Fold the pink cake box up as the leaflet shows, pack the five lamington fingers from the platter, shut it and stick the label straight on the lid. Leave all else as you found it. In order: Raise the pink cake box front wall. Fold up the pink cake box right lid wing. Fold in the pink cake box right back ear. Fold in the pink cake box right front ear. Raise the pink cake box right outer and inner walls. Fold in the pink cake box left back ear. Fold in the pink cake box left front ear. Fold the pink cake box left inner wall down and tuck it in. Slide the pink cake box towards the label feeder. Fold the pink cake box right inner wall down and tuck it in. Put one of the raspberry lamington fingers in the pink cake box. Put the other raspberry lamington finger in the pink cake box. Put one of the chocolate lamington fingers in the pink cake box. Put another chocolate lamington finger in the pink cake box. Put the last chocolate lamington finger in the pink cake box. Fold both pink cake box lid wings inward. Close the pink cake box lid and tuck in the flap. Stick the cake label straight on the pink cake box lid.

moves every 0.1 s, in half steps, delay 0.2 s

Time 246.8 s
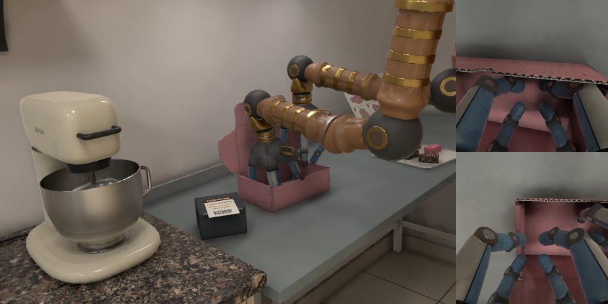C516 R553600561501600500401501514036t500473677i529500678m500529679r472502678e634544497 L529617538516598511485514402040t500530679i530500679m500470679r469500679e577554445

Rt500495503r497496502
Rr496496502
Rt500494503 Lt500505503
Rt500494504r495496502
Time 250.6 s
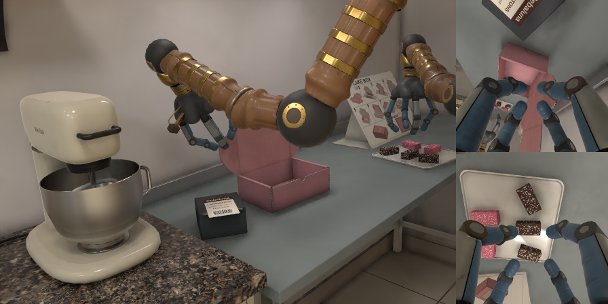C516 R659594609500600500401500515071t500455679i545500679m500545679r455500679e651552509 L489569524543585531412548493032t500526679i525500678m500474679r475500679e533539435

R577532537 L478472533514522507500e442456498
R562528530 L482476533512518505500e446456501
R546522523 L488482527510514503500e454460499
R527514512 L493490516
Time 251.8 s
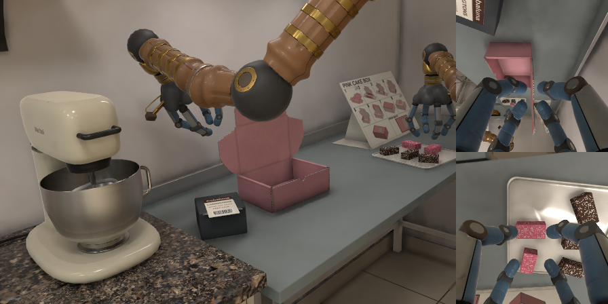C516 R683603622500600501401500515071t500455679i545500679m500545679r455500679e672555520 L481560534547582534412541523032t500526679i525500679m500474679r475500679e514526432

R509536489t500501500i499500500m500499500r501500500
R505540492t500503499i496500499m500496499r503500499
R502538498t500500501i501500501m500501501r499500501
R500530500i501500501
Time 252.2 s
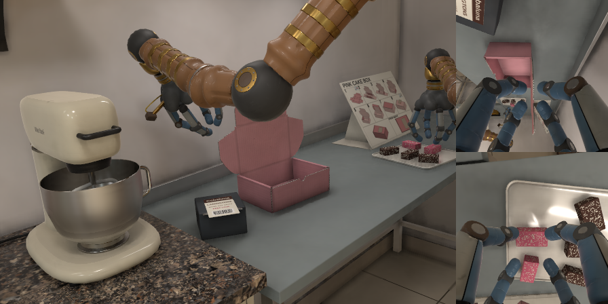C516 R684609620500600500401500515065t500458678i542500678m500542678r458500678e667554518 L481560534546582534412541523032t500526679i525500679m500474679r475500679e514526432

R502522500
R504512498t500499500 L504498498
hold
hold
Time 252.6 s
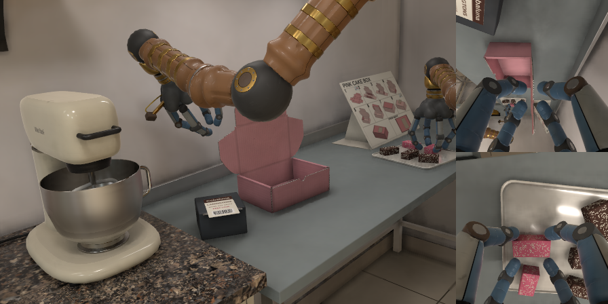C516 R684616620500600500401500515066t500458679i542500679m500543679r457500679e665554518 L481560535546582534412541523032t500526679i525500679m500474679r475500679e514526432

hold
Rt500503500i497500500m500497500r503500500
R502500500t500505500i495500500m500494500r506500500
Rt500505500i495500500
Rt500505500i495500500m500494500r506500500
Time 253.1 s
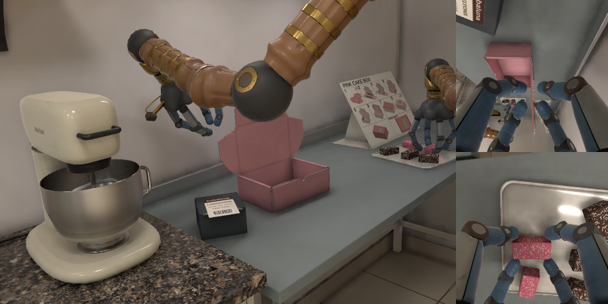C516 R684617620500600501401500515066t500457679i542500679m500543679r457500679e664554518 L481561534546582534412541523032t500526679i525500679m500474679r475500679e514526432

Rt500505500i495500500m500494500r506500500
Rt500505500i494500500m500494500r506500500
Rt500502499i497500499m500497499r503500499
Rt500504498i493500497m500493497r507500497
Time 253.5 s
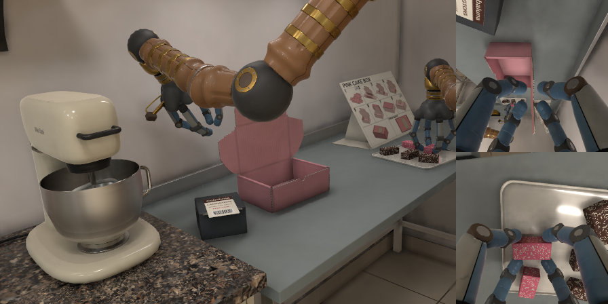C516 R684617620500600501401500515053t500463679i537500679m500536679r464500679e664554518 L481560534546582534412541523032t500526679i525500679m500474679r475500679e514526432

Ri494501497
Rm501494497r506499497
Ri496502498r504498498
R502496498m503496498r503497499
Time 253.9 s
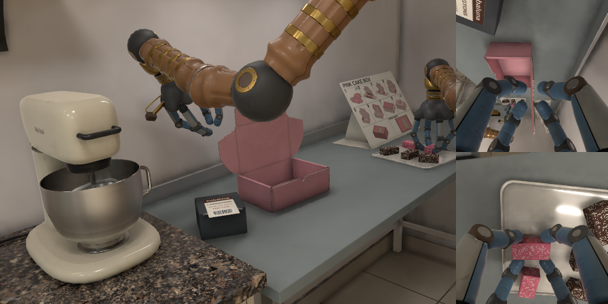C516 R684617620500600501401500515049t500465679i534499679m498534679r467501678e664554518 L481561534546582534412541523032t500526679i525500679m500474679r475500679e514526432

R500480498i495503498r502498499
R498460498
R490448493m504496498
R477446485e498500496
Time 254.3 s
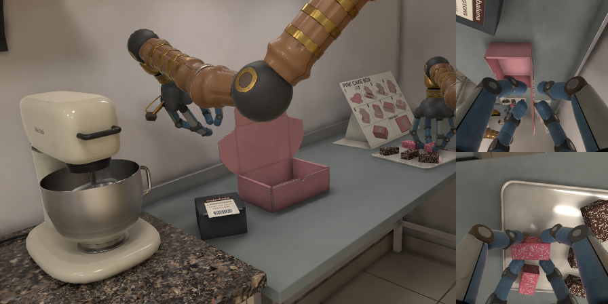C516 R684614620500600501401500515048t500466678i534499678m499533678r468500678e664554518 L481560534546582534412541523032t500526679i525500679m500474679r475500679e514526432

R450448475
R430452464i495504498r501498500
R415456457
R407464454m504496499
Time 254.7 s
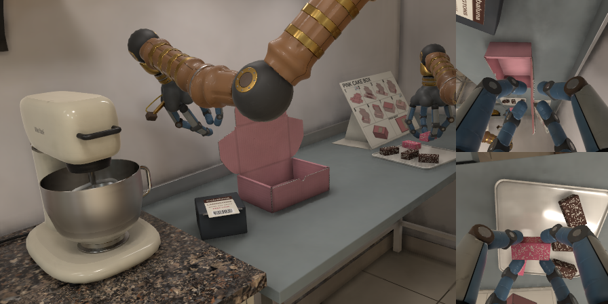C516 R676602616500600501401500515048t500466678i534499678m499533678r468500678e660554516 L482560534546582534412541523032t500526679i525500679m500474679r475500679e514526432

R411476456e447484459
R417486457
R421490459
R421492459
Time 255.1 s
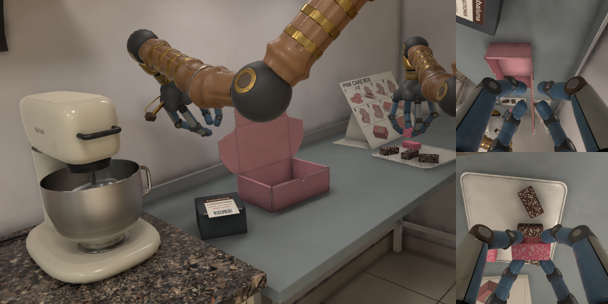C516 R656595606500600501401500515048t500466678i534499678m499534678r467500678e645550507 L481561534547582534412541523032t500526679i525500679m500474679r475500679e514526432

R419492459
R419490457498500500500
R419490457i495504498
R419490459
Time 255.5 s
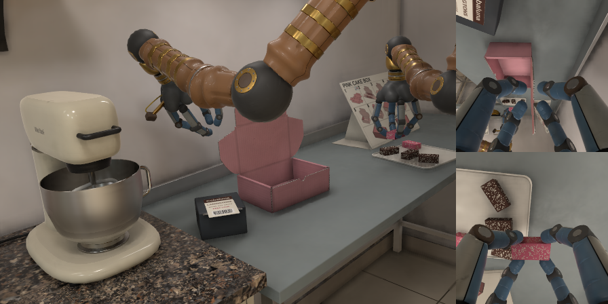C516 R638593597500600501401500515048t500466678i534499678m499534678r467500678e636545496 L481561534547582534412541523032t500526679i525500679m500474679r475500679e514526432

R419490463e448464463
R417492463e442458464
R415494463
R415496461
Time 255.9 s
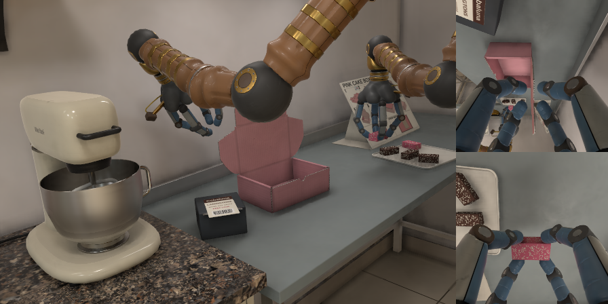C516 R620591588500600500401500515048t500466678i534499678m499534678r467500678e627539487 L481560534546582534412541523032t500526679i525500679m500474679r475500679e514526432

R417494461
R417492461
R419492461
R417496461e474472476
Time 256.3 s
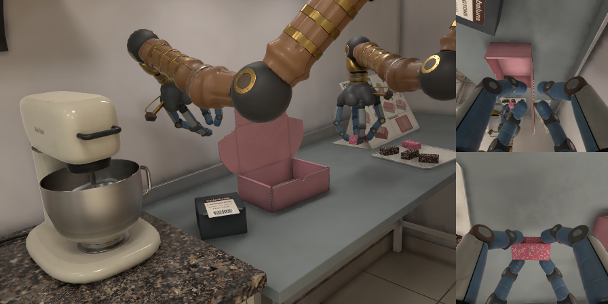C516 R601590580501600500401501515048t500466678i534499678m499534678r467500678e620532479 L481561534547582534412541523032t500526679i525500679m500474679r475500679e514526432

R415496459500500502500r501497499
R413496457
R413498455
R417500455r501498500e475470484
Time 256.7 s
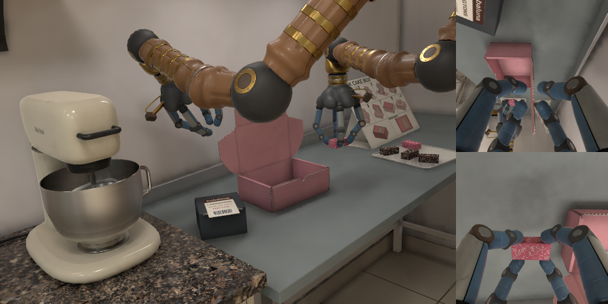C516 R581589571500600500401500515048t500466678i534499678m499534678r467500678e616527473 L481561534546582534412541523032t500526679i525500679m500474679r475500679e514526432

R417500455
R417500453t500502499
R417502453
R417504453e474472496
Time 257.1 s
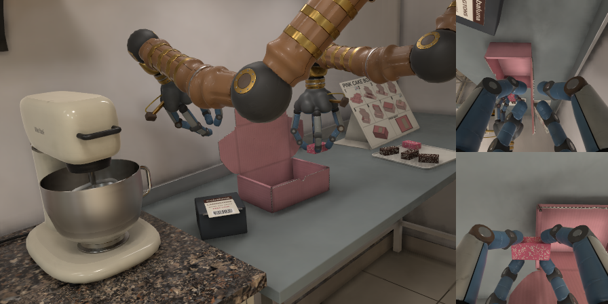C516 R562589561501600500401501515048t500466678i534499678m499534678r467500678e611521469 L481561534546582534412541523032t500526679i525500679m500474679r475500679e514526432

R417506453
R419506453
R427510457e483490511
R436516464
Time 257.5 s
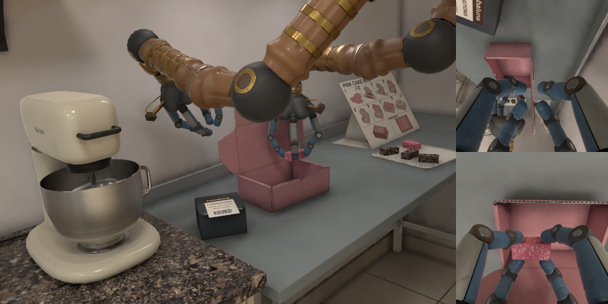C516 R543591551501600500401501515048t500466678i534499678m499534678r467500678e606515467 L481561534546582534412541523032t500526679i525500679m500474679r475500679e514526432

R448542471
R458566477
R477578487
R496576496e500516528
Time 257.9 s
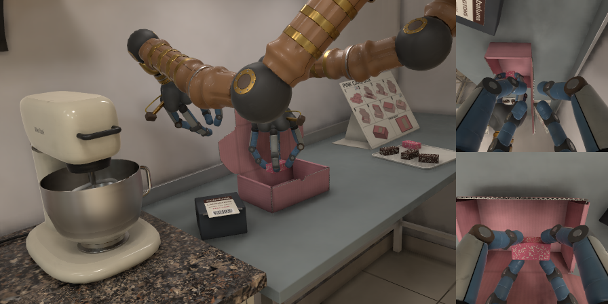C516 R528598543501600500401501515048t500466678i534499678m499534678r467500678e603513470 L481561534546582534412541523032t500526679i525500679m500474679r475500679e514526432

R506564498
R506548498
R504532498
R504518500
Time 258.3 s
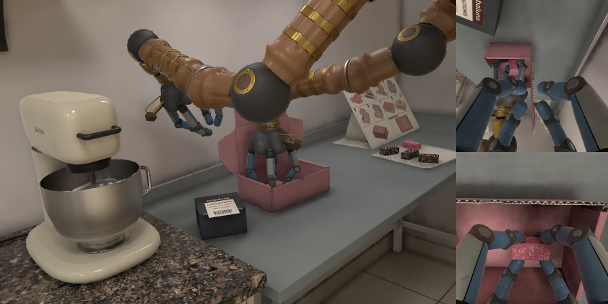C516 R526614542501600500401501515048t500466678i534499678m499534678r467500678e603517475 L481561534546582534412541523032t500526679i525500679m500474679r475500679e514526432

R504508500
R504504502
hold
hold
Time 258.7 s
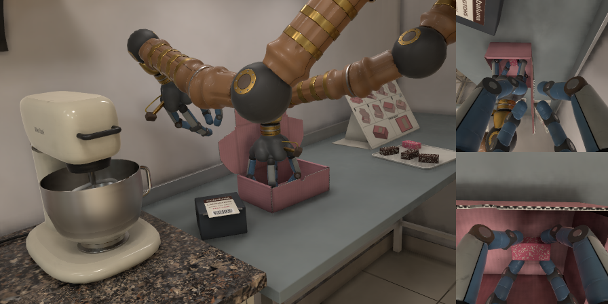C516 R526617542500600500401500515048t500467678i534499678m499534678r467500678e604518477 L481560534546582534412541523032t500526679i525500679m500474679r475500679e514526432

Ri497503499m503496499r501499500
R504502504502502500500t500501500i499501500m501499500
R502500506510502507500t500499500i501500500m500501500r499500500
R500498506521500515500
R500496506527500520500t500499500m500501500r499500500e554528461
R499492510529500522500m501500500
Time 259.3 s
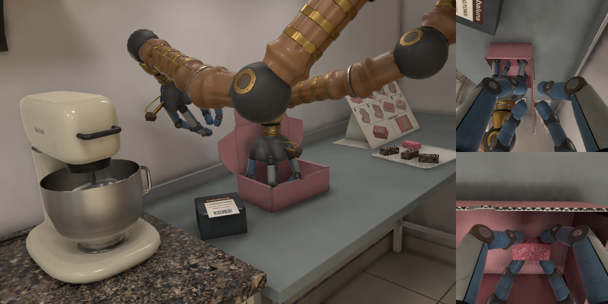C516 R526617542498600504401497516048t500466678i535499678m498534679r467500678e606519476 L481561534547582534412541523032t500526679i525500679m500474679r475500679e514526432

R495492512531500522500t500499500i501501500m501501500r499499500
R491492515531500522500i500501500m502499500r501499500
R493494514529500520500t500503499i495501498m502494498r505500498
R495494514525500518500e548524491
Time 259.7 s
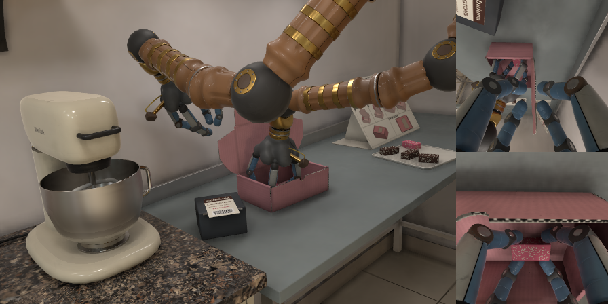C516 R524616545483595525403479514050t500465678i535499678m498535679r466500678e619526468 L481560534547582534412541523032t500526679i525500679m500474679r475500679e514526432

R497494510521498515500r505500498
R498496506515500511500r504499499
Ri496502499
Rr502498500
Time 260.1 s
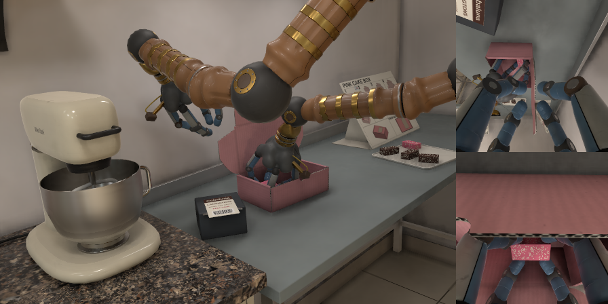C516 R522615549471586542407465508048t500466678i535498678m499533678r468501678e630532465 L481561534547582534412541523032t500526679i525500679m500474679r475500679e514526432

R502498500
Ri495503499
hold
R506500498492500495500
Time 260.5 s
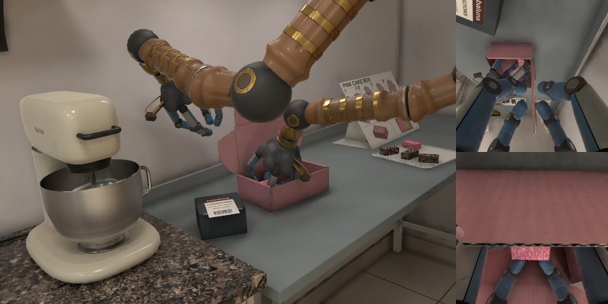C516 R521615549469584544408462507047t500467678i535498678m499533678r469500678e631533466 L481561534547582534412541523032t500526679i525500679m500474679r475500679e514526432

R508502495481500487500m503496498
R506504496477500483500
R506504496475498482500
R506502494475498484500m503496499
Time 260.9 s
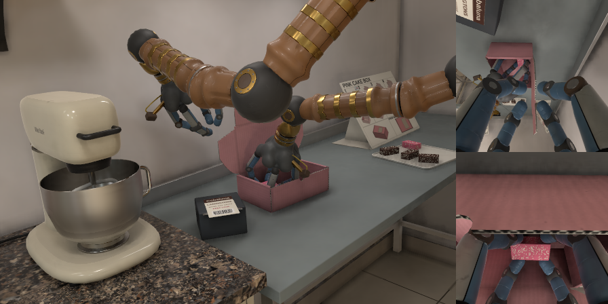C516 R522615549474589537406469510047t500467678i534499678m498533678r469500678e628531466 L481560534546582534412541523032t500526679i525500679m500474679r475500679e514526432

R506502494477500485500t500501500i497502499m502497499r501499499e439466524
R506502496485502491500i499501500m501499500r501500500
R504500498t500499500i501500500m500500499r500499500
Rt500498500i502500500m500501500r499499500
